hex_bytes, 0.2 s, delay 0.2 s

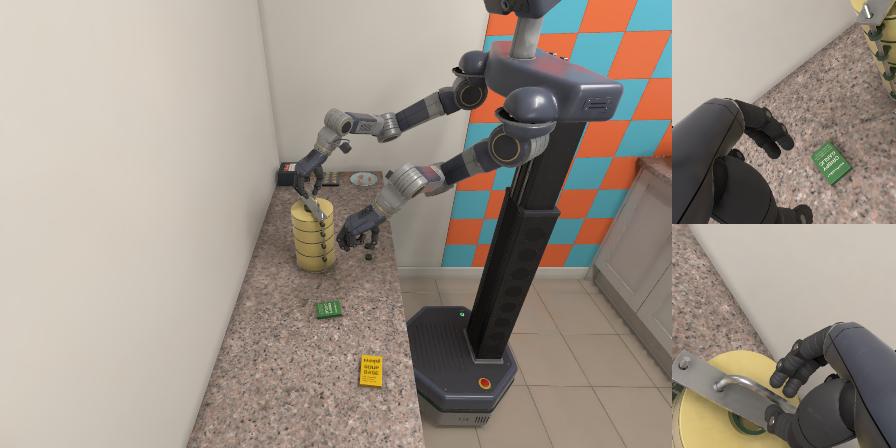R -99 585 990, 0 100 0, -90 0 -44, 14, tips 15 35 123, 23 64 125, 6 63 124, -10 40 64, -21 39 59. L 46 620 759, 0 100 0, 100 0 -3, 51, tips 15 -14 124, 24 -79 125, 7 -80 125, -10 -40 66, -21 -39 60. Base. Camera 872, -2 58 81, 100 3 0

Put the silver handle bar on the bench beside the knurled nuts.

800800800800800800DCC80181F8037FE7E78058007DC7FD80080080080080080080080080080080080077B800800800800800800800800800800800800800800800800800800
